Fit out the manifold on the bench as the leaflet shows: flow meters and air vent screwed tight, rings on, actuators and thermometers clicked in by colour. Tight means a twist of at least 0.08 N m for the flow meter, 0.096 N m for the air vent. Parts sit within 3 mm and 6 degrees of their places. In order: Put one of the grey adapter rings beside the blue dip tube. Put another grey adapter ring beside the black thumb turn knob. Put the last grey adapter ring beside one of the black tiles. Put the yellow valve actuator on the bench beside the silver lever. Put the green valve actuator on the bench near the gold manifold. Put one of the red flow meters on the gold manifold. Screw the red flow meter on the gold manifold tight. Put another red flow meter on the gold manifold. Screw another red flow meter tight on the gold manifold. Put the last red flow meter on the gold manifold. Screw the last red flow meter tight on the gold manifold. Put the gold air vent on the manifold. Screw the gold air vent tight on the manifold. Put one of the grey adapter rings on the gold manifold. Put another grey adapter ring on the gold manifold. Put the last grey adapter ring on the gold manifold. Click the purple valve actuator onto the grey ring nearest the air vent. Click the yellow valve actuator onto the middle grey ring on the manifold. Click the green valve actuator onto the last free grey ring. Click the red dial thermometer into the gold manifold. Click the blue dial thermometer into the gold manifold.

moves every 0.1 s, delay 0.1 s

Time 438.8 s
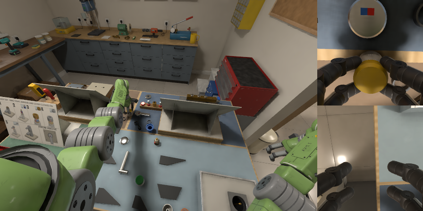C547 R647648303500600500402500519045t518470646i518530647m482530647r482470647e587606259 L440680402500600500485500401022t519519645i518482645m482483645r482519645e447603326 E511547

Lt499483493i501525488m501523490r501475489
Li501526488m501523490r501475489
Li501526488m501523490r501475489
Lt499491497i501514495m501512496r501487496
Lt499500500i500501500m500501500r500499500
Lt500501500i500499500m500499500r500501500
Lt500502500i500499500m500499500r500501500
Lt500502500i500499500m500498500r500502500
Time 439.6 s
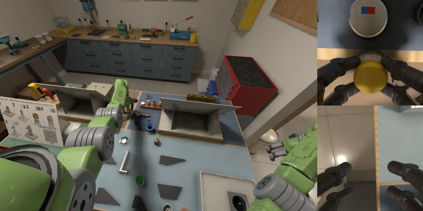C547 R647648303500600500402500519045t518470646i518530647m482530647r482470647e587606259 L440680402500600500484500401025t519521646i518480646m482481646r482520646e447604326 E511547

Lt500502500i500498500m500498500r500502500
Lt499509500i500491500m500490500r500509500
Lt499510500i500489500m500488500r500510500
Lt499506500m500491500
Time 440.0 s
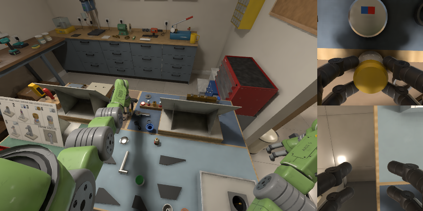C547 R647648303500600500402500519045t518470646i518530647m482530647r482470647e587606259 L440680402500600500484500401036t519527646i518475646m482476646r482525646e447604326 E511547

Li500496501m500496501r500503501
R491500501 L500491497
R475501504 L500477496
R459502508500499500500 L501467492500506500500i500501500
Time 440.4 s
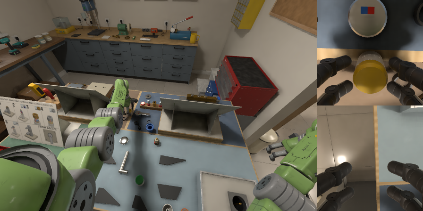C547 R644649304500600500402500519045t518470646i518530647m482530647r482470647e584607258 L440678401500600500484500401046t518530646i518468647m482469647r482531647e447606324 E511547

R446503511500498500500 L502464485500516500500
R440503512 L504471479500527500500
R438504513500498501500 L505480476499537500500
R439504513 L506488474499543500500
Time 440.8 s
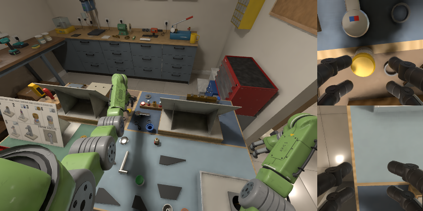C547 R623650308501600500401501517045t518470646i518530647m482530647r482470647e571611254 L442665396500600501459501409045t518530646i518469647m482469647r482530647e449616318 E511547

R440505514500498501500 L507493473499545500500
R440505514 L508495471499545500500
R439505513500498501500 L508495470499545500500
R439504512 L508495470499545500500
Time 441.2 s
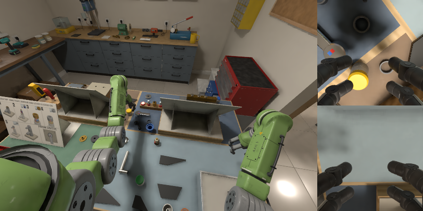C547 R599652314501600500401501515045t518470646i518530647m482530647r482470647e561615250 L444663385500600501413501450045t518530646i518469647m482469647r482530647e450624309 E511547

R439504513 L508495470499545501500
R439505513500499502500 L508495470499545501500
R439505513500498502500 L508495471499545500500
R439504513500498501500 L507495471499545500500
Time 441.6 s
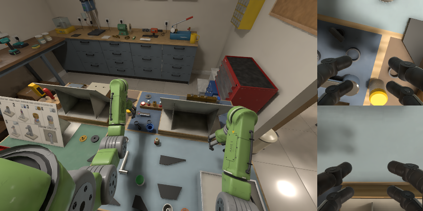C547 R574654320501600499401501513045t518470646i518530647m482530647r482470647e556618250 L448661373500600502401500511045t518530646i518469647m482469647r482530647e452626299 E511547

R439504514501498501500 L507495470499545500500
R439504513501498501500 L507495470499545501500
R440504513 L508495470499546500500
R444503512 L508495472499543500500
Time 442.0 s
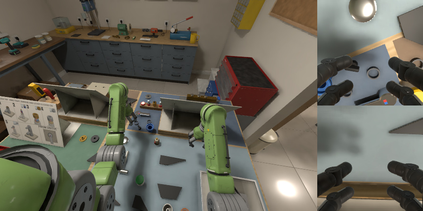C547 R549656325501600500401501510045t518470646i518530647m482530647r482470647e551621254 L451658362500600501427499568045t518530646i518469647m482469647r482530647e454624287 E511547

R451503511501499501500 L506496476499537500500
R465501507 L504497483499526500500
R483500503 L502498491499513500500
Re500482497 Le501480494
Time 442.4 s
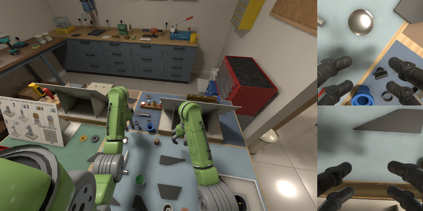C547 R532657329501600500400501509045t518470646i518530647m482530647r482470647e546622259 L453657353501600501465500594045t518530646i518469647m482469647r482530647e455621280 E511547

R500500499500499501500
R501499499
hold
L500500499
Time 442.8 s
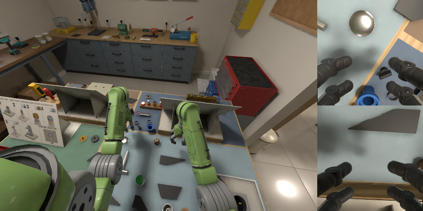C547 R531657329500600500400500509045t518470646i518530647m482530647r482470647e546622259 L453657353501600500466500594045t518530646i518469647m482469647r482530647e454617279 E511547

hold
hold
L501499499
R501499499
hold
